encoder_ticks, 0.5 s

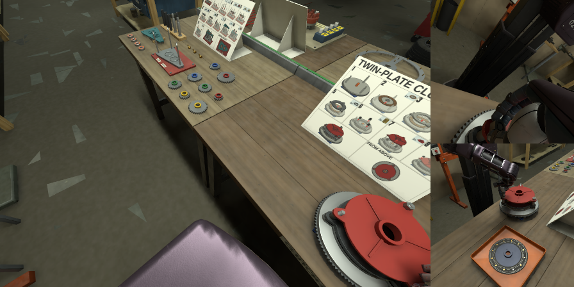R joints 108 51 -135 91 137 -81 -128, 397 -251 976, -1 0 -100, -85 53 1, 11, tips 13 27 104, 20 50 105, 5 52 105, -8 34 50, -18 33 45. Torso joints 720. Base. Head 50 55. Camera 98 52 1430, 37 44 -82, 77 -64 0
3281,2624,513,3079,3603,1129,594,11,13,27,104,20,50,105,5,52,105,-8,34,50,-18,33,45,720,0,0,2048,2617,2673

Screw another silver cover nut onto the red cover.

3237,2806,632,3176,3563,1298,978,0,13,36,102,19,47,104,5,46,103,-8,35,48,-18,34,43,718,0,0,2048,2616,2673
